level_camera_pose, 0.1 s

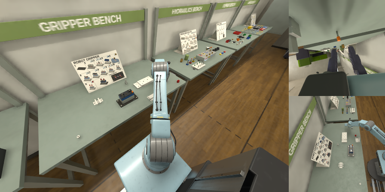R 220 587 908, 45 66 60, -75 -7 65, 27. Base. Camera 665, 0 73 68, 100 0 0
R555647477545566560425493565027 B500500500

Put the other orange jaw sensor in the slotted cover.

R560651483547562563420498561027
